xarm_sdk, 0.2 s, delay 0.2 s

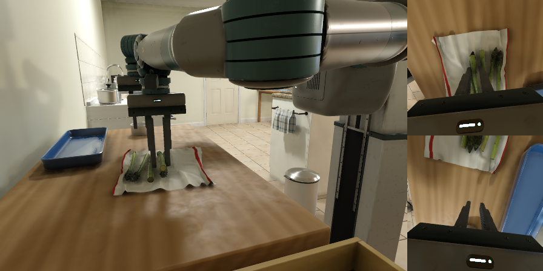R 670 -105 71, 0 -1 -100, 98 19 0, 28. L 588 169 30, 0 0 -100, 99 14 0, 22. Base. Camera 539 742 235, -10 -96 -24, -99 11 -2
right.set_servo_cartesian([670.5, -104.6, 70.7, -179.9, 0.4, 101.1])
right.set_gripper_position(187)
left.set_servo_cartesian([588.1, 169.1, 29.8, -179.8, -0.3, 97.9])
left.set_gripper_position(147)
base.move(0.0, 0.0, 0.0)

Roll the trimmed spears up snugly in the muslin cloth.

right.set_servo_cartesian([670.5, -104.6, 70.6, -179.9, 0.4, 101.1])
left.set_servo_cartesian([583.7, 168.1, 29.6, -179.9, -0.3, 97.9])
left.set_gripper_position(117)
